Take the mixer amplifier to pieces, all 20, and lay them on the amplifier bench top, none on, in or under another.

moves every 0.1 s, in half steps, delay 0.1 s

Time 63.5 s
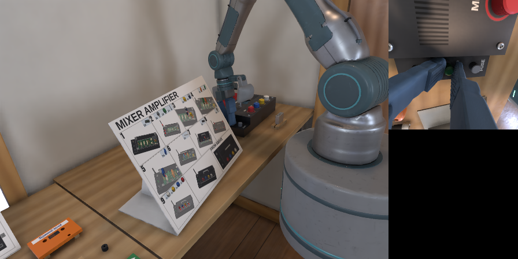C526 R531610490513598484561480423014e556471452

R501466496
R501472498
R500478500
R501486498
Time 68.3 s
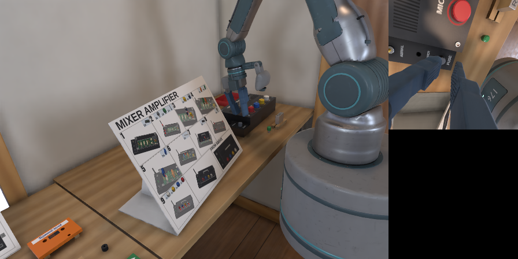C526 R541601484517598488578479441021e563462443

R500512497
hold
hold
hold
R498512497
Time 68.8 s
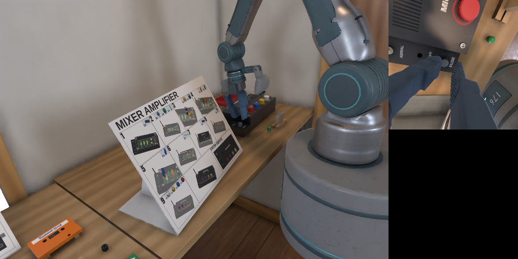C526 R541602484516598488579480441021e562463444

R498526497
R499532498
R499528498
R500522497
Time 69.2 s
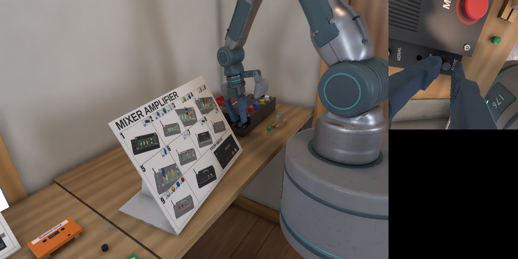C526 R541608484516598488578480441021e559466448

R500516497
R500510497
R499504498
R499504498500500500479
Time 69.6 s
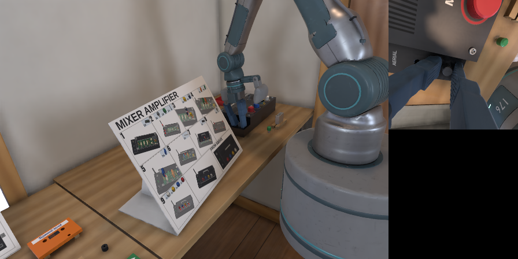C526 R541611484516598488578480441021e558467449

hold
hold
hold
hold
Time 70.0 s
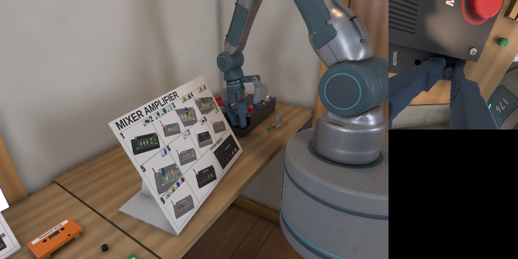C526 R541611484516598488578480441015e558467449

R500498497
R499492498
R500486497
R500478497
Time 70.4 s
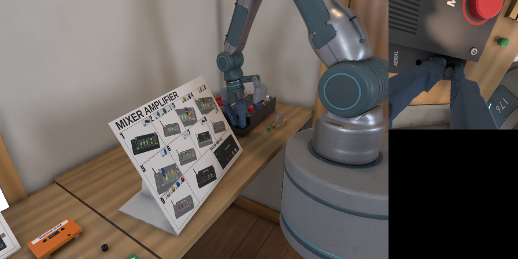C526 R540611484516598488578480441014e558467449

R502468496
R502464496
R502468496
R500476497
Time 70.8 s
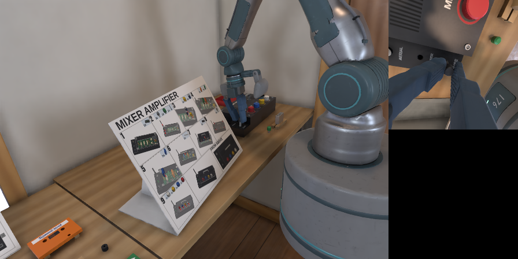C526 R541604483516598488579480441014e561464445

hold
hold
R502498499
hold
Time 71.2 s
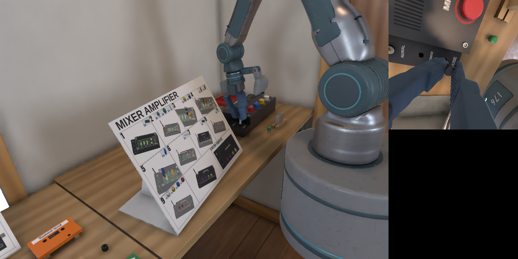C526 R541603484516598488579480441014e561463444

hold
hold
R496490485
R493486468500502500500
R491498444500504500500
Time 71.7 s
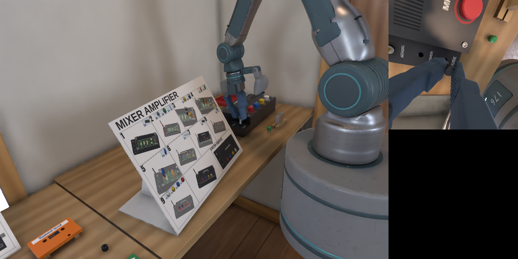C526 R540602482516598488578480441014e562462442

R491520429500504500500
R492536438500504500500
R495542458
R498540481
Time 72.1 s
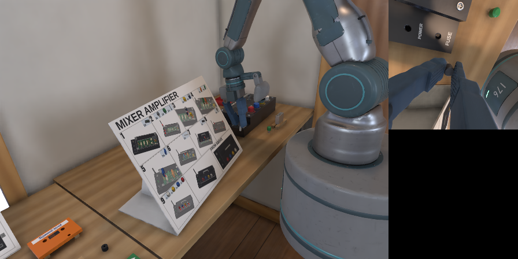C526 R538607470516598488577480439014e558463440

R499530493
R500520497
R502514499
R502508499
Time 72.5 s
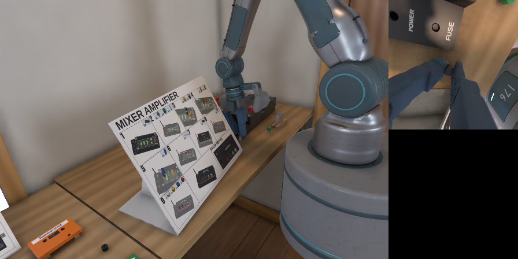C526 R538614468516598488576480439014e555466444

R500504497
hold
R500500497500500500515
R500500497498500501509
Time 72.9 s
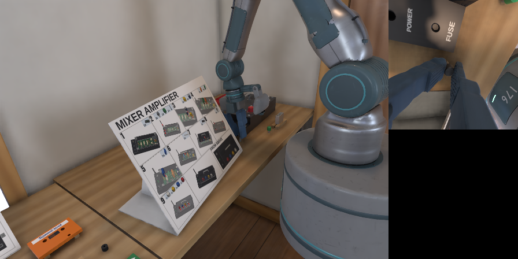C526 R538615468516598488576480439014e554466444

hold
hold
R502498499
hold
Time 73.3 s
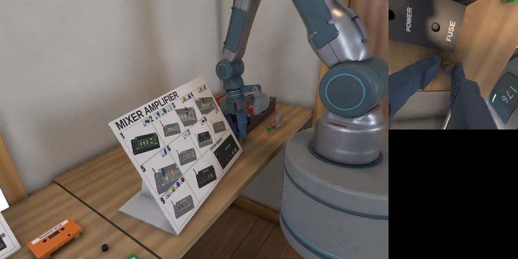C526 R538615468515598487577480439023e554466444

hold
hold
hold
R502484499
R503466498503500500511
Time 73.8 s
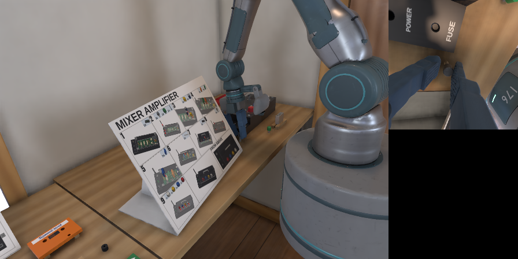C526 R538614468515598487577480439023e555466444

R504444499
R506428508
R517422530501500502500
R531426552501498504500
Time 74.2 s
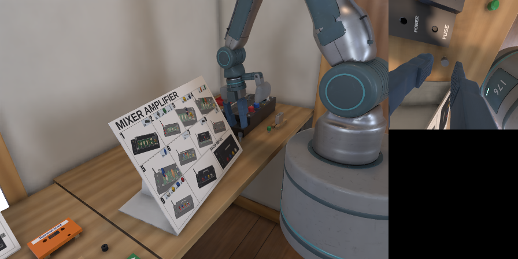C526 R540600471515598489577482439034e563458436

R543438570504498505500
R547452582504498505500
R548470584504498505500
R548486582505496504500
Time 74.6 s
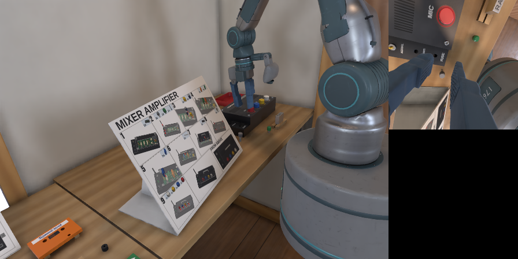C526 R549590487510599491578486440034e572456436

R540500568505496504500
R527510549504498502500
R514520529
R505522514503500500500
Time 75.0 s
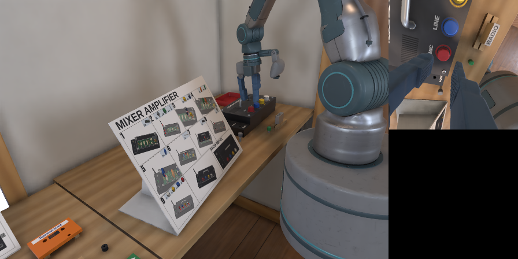C526 R555592499508599493580489441034e574459443

hold
R502502499
R500498497
hold
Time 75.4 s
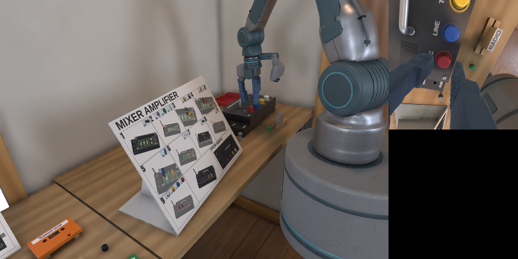C526 R556594500508599494580490441034e574459444

R500500497
R502512499
R501526502
R500532500
R499528498
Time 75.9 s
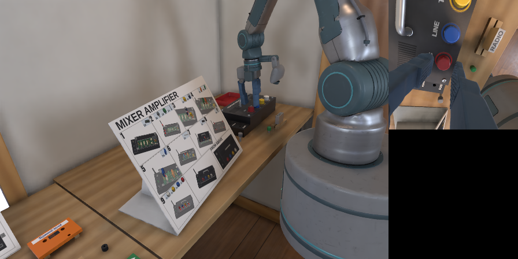C526 R556598500508599493580490441034e573462448

R499520496
R500512497
R500506497
R499504498
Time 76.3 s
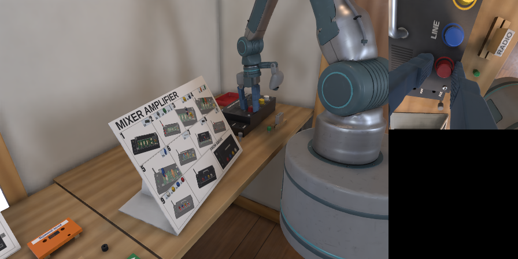C526 R556602500508599494580490441034e572463450

R499502498
hold
hold
R500498497502500499466
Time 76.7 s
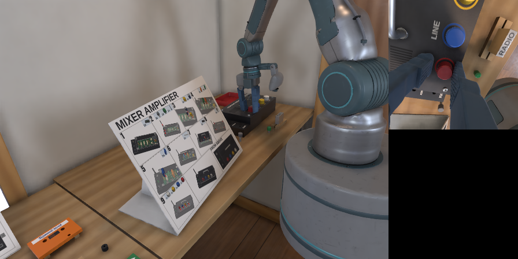C526 R555603500508599494580490441034e572464450

hold
R500496497500500500500
hold
hold
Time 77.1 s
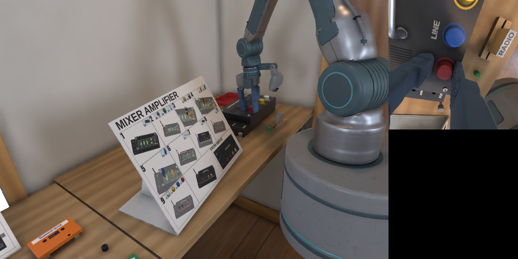C526 R555603500508599494580490441034e572463450

hold
hold
R500498497
hold
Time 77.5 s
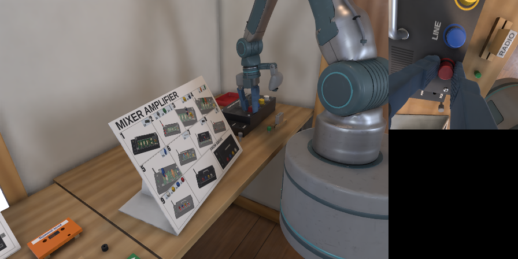C526 R555603501508599494580490441023e572464450

hold
R502496496
R502494496
R502488496
R502480496
R503470498
R503464498
